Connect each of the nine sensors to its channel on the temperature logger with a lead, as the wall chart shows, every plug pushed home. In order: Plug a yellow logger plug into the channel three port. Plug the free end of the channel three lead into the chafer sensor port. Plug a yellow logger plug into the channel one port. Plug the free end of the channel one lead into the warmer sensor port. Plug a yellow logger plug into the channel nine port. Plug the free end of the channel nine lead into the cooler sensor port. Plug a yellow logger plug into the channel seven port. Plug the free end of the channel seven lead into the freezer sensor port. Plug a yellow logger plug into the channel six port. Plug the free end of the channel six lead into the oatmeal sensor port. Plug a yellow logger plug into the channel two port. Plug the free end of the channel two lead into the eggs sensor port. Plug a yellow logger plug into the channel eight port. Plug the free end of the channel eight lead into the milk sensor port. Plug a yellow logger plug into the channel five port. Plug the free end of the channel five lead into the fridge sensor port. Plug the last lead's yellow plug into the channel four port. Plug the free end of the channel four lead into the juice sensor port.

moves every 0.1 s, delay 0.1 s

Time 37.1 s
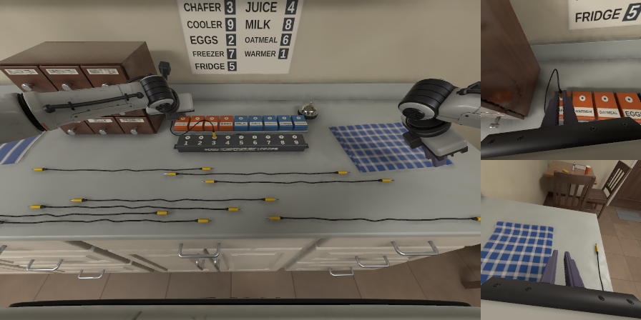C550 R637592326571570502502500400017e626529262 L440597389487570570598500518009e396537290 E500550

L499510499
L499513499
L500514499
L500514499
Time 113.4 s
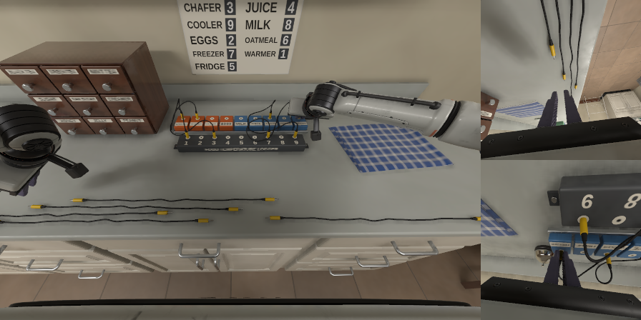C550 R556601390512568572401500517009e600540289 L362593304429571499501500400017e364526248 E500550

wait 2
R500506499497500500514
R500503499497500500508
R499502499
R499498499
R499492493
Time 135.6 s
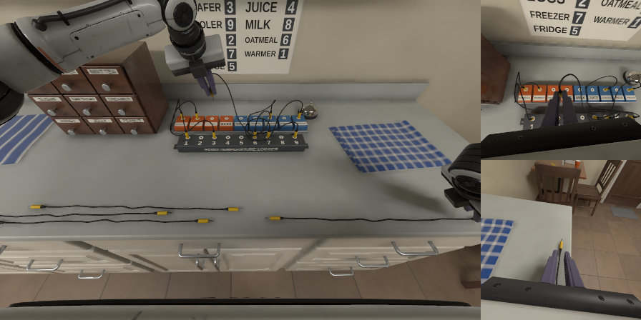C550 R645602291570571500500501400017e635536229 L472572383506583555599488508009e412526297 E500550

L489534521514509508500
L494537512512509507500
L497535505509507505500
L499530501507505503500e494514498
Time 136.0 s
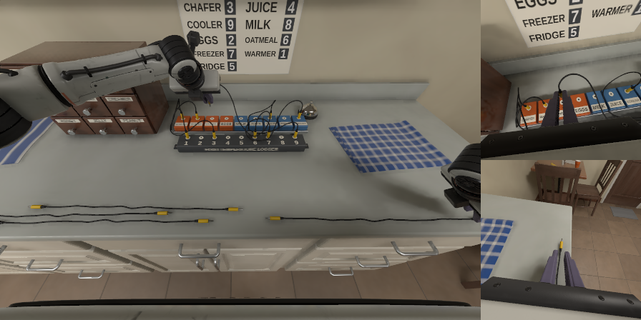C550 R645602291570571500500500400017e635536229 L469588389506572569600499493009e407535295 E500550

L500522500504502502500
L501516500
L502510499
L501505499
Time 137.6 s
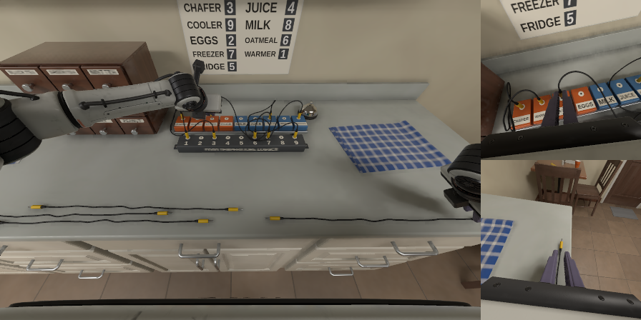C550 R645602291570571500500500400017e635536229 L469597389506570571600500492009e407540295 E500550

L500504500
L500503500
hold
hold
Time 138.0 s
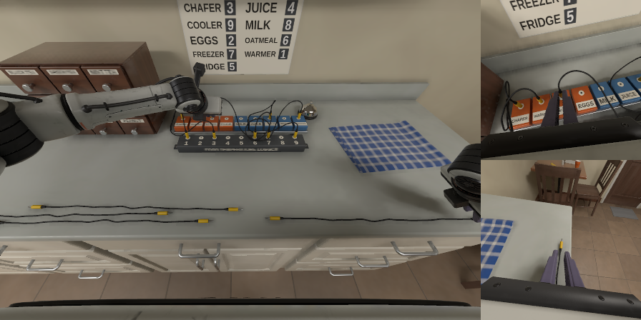C550 R645602291570571500500501400017e635536229 L469598389506570571600500492009e407540295 E500550

L500506500
L500511499
L500513499
L500514499
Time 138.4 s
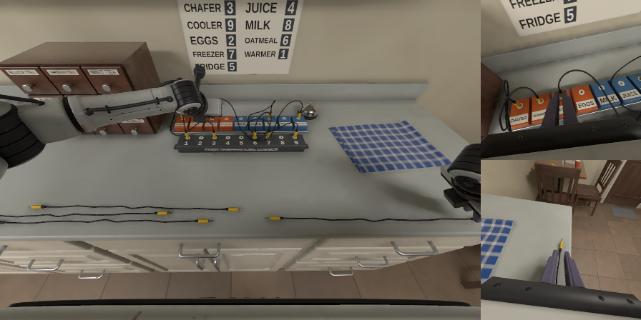C550 R645602291570571500500501400017e635536229 L469599389506569572600500492009e407542295 E500550

L500514499
hold
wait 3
L500506498498500500515
L500502498498500500508
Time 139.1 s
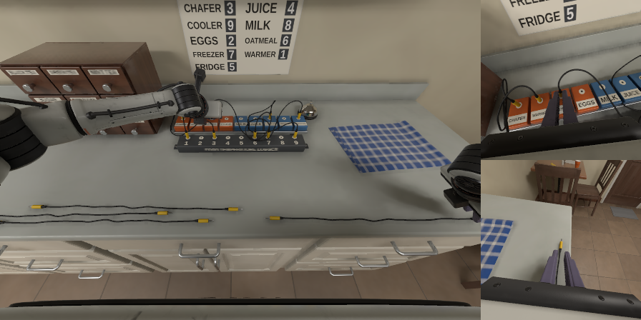C550 R645602291570571500500501400017e635536229 L469600389506569573600500492009e407543295 E500550

hold
L500497499
L500493494
L499487488
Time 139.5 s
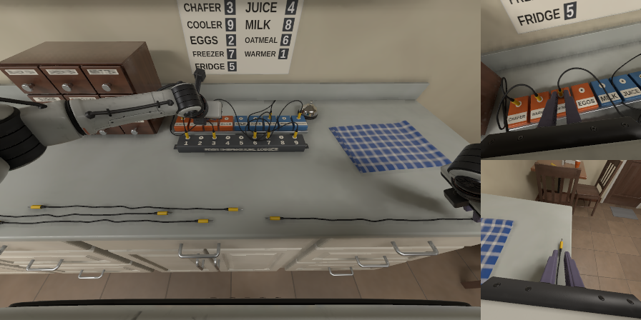C550 R645602291570571500500500400017e635536229 L469600388506570571600500492017e406542295 E500550

L499480480e487486495
L498474473499500501500
L498468468498501501500
L497466466497502502500
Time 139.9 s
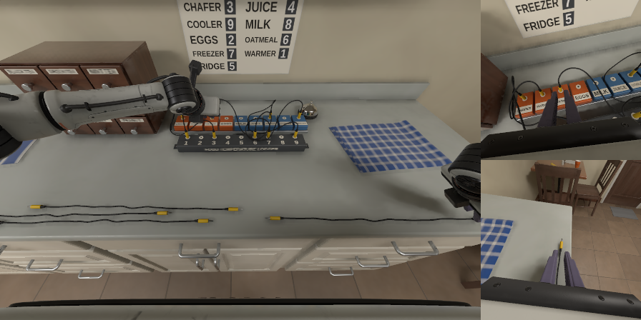C550 R645602291570571500500500400017e635536229 L469590378505570571600500492017e399535292 E500550

L495467466494506506500
L493472466491509510500e490474492
L486479467489510512500e490476491
L478486467488511512500e487481488
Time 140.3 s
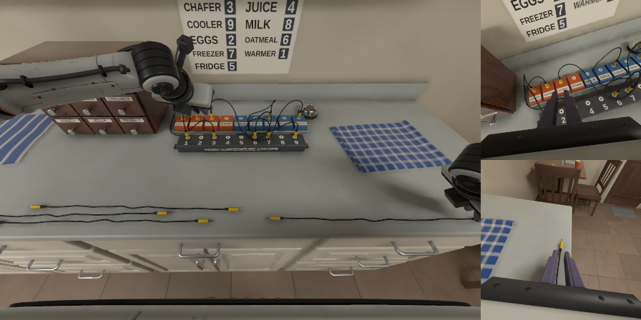C550 R645602291570571500500500400017e635536229 L465576361504578562597511479017e394525288 E500550

L471494469488511512500e484488486
L467501472488511512500e483492485
L465505474488511512500
L463507476489510512500
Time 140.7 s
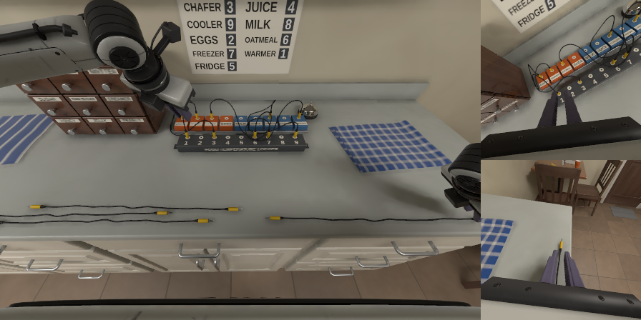C550 R645602291570571500500500400017e635536229 L453575350499587549590522463017e386521281 E500550

L462508477489510512500
L463508477489510512500
L463508478489510513500
L463508478488510513500
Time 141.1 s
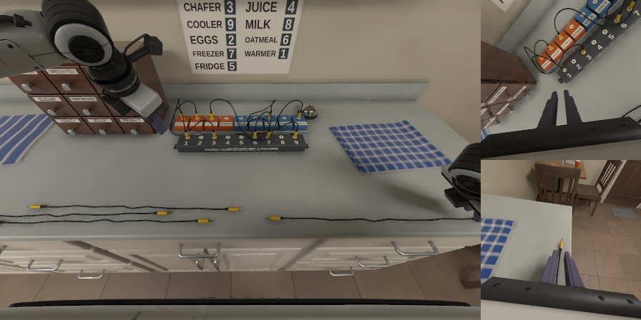C550 R645602291570571500500500400017e635536229 L437578340490593536578530445017e380522275 E500550

L464509478488510512500e490498488
L465509478489510512500e490499488
L465509478489511512500e491502489
L464510477489511512500e491502488
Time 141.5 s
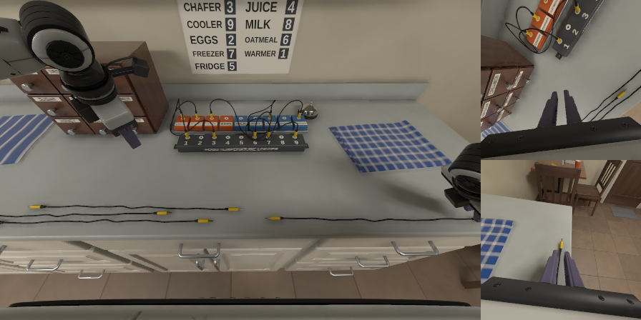C550 R645602291570571500500501400017e635536229 L419582329476595521560532426017e376522269 E500550

L463509478489510512500
L464508478489510512500
L464508477489510512500
L464508477489510512500
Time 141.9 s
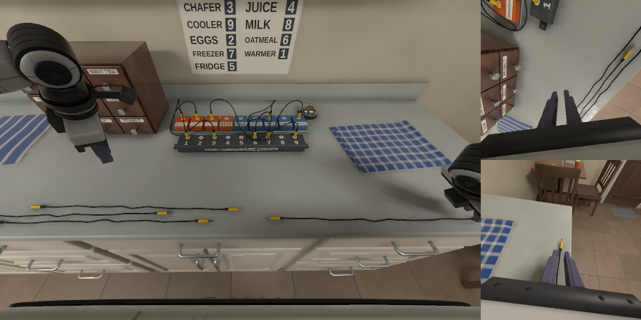C550 R645602291570571500500500400017e635536229 L403586319461592511541527413017e371524263 E500550

L464507478489510512500
L464507478489510512500
L465508479489510512500
L466509479490510512500
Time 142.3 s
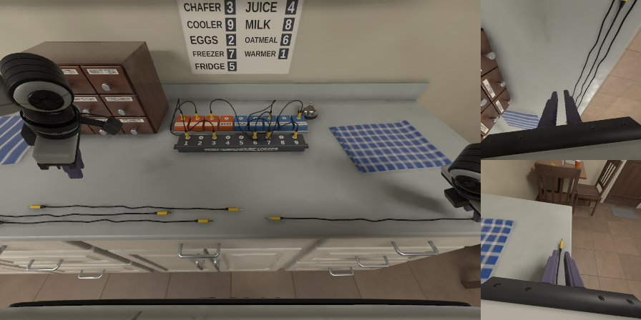C550 R645602291570571500500500400017e635536229 L387590309447585503523518404017e367527257 E500550

L466511479490510512500
L468514480490510511500
L473516485490509510500e495504489
L480517490492507509500
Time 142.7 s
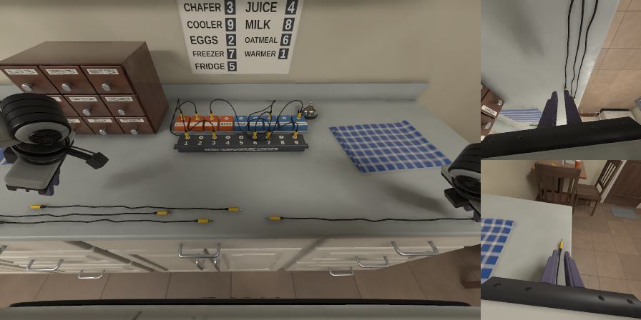C550 R645602291570571500500501400017e635536229 L373595301434575500506505400017e364530250 E500550

L487516495495505506500
L492514498497503503500
L496508499
hold
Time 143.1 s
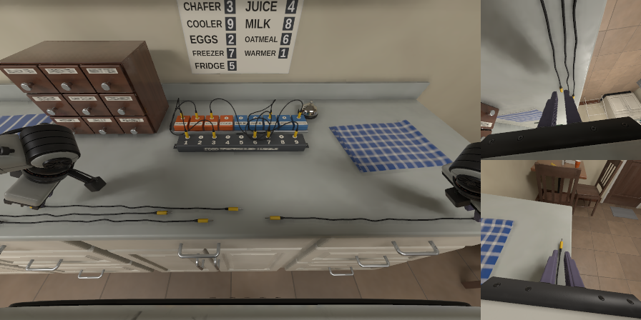C550 R645602291570571500500500400017e635536229 L369601299429571499500500400017e364531250 E500550

L500500500
hold
hold
L493503500500501500500
L485505500
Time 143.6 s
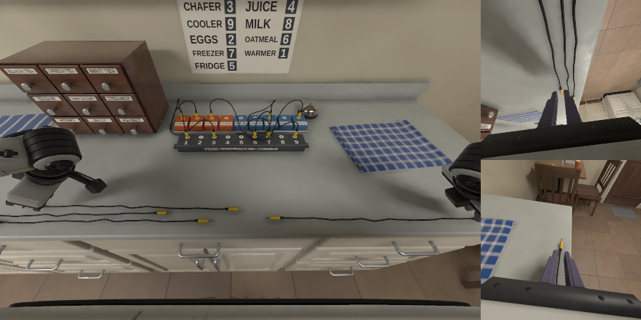C550 R645602291570571500500500400017e635536229 L368601299429571500500500400017e364531249 E500550

L480508499
L478510500
L481513500500501501500
L487514500
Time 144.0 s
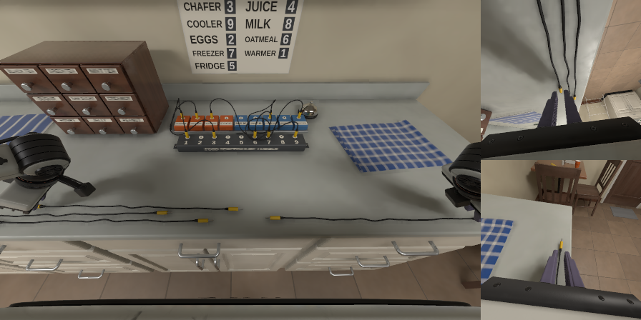C550 R645602291570571500500500400017e635536229 L358607299429570500499499400017e362533244 E500550

L493512500
L497510501
L499506500
L500503500
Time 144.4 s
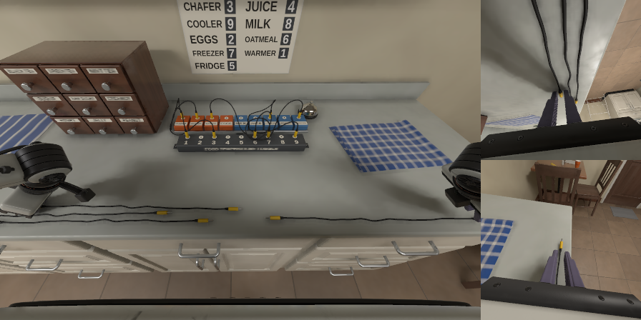C550 R645602291570571500500501400017e635536229 L357609300428570501499500400017e362534244 E500550

L500503500500500499483
hold
hold
hold
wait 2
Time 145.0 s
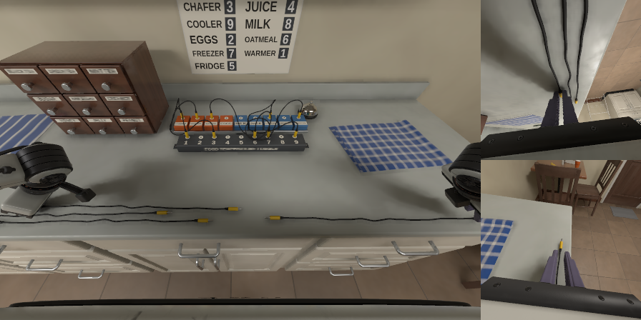C550 R645602291570571500500500400017e635536229 L357609300428570500499500400008e362534244 E500550

hold
hold
L500493497501499498500
L502482494503498497500
L509470495506495494500
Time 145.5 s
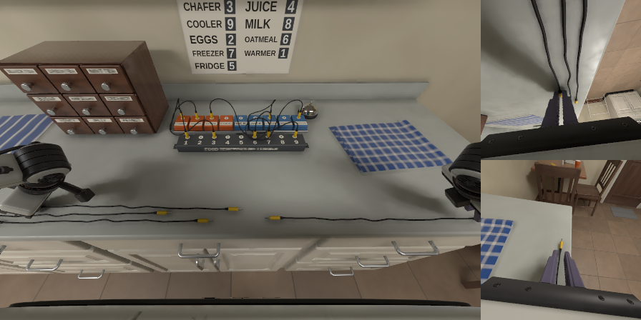C550 R645602291570571500500500400017e635536229 L357607299430571501500501400008e361534240 E500550

L517464497508491491500
L526467502509489489500
L534474507510489489500
L539480512510489489500e504488517
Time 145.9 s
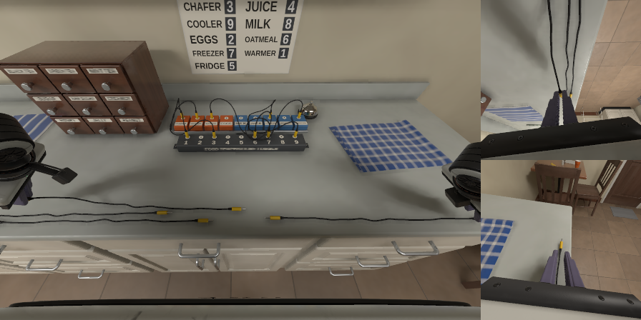C550 R645602291570571500500500400017e635536229 L368592299442581503516515402008e361532238 E500550

L541485515510489488500e505485519
L541489516510489488500
L541492517511489488500
L542493517511490488500
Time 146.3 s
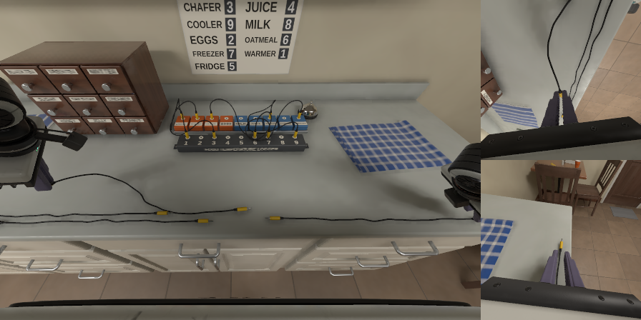C550 R645602291570571500500500400017e635536229 L386587306456589508536526410008e363527247 E500550

L541494516511490488500
L540494516511489487500
L539494516511489487500
L540494516511490488500
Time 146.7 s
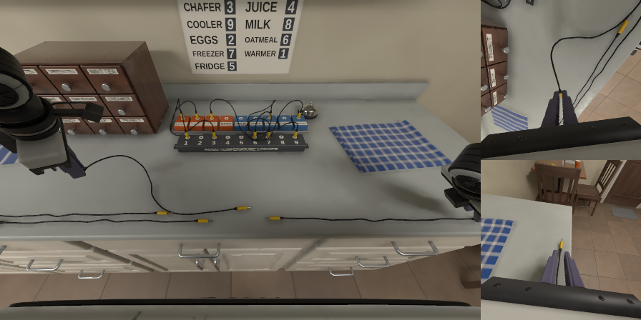C550 R645602291570571500500500400017e635536229 L402584312469594516553531421008e366524253 E500550

L542494517511490488500e508492515
L541494516511489488500e508492514
L540494514510489488500e507494513
L540495514511490487500
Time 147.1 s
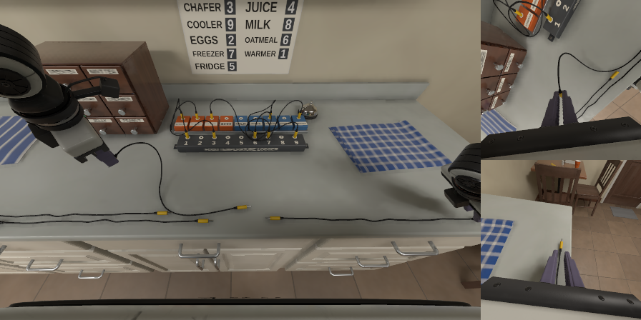C550 R645602291570571500500500400017e635536229 L422581320484594529572532439008e370521260 E500550

L540495514511490487500
L540495514511490488500
L540496515511489488500
L541496515511489488500
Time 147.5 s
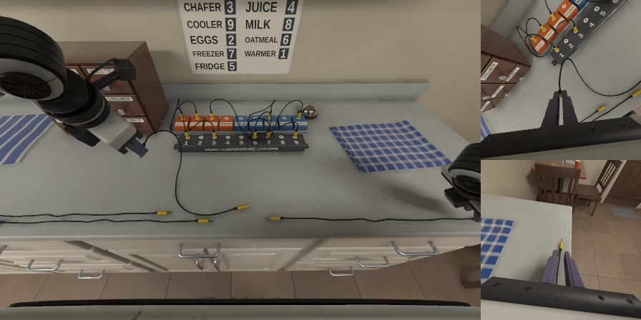C550 R645602291570571500500500400017e635536229 L438579325493591541585527454008e375520268 E500550

L540495515511490488500e517495520
L539495518511490488500
L535495521511489487500
L528496528511489487500
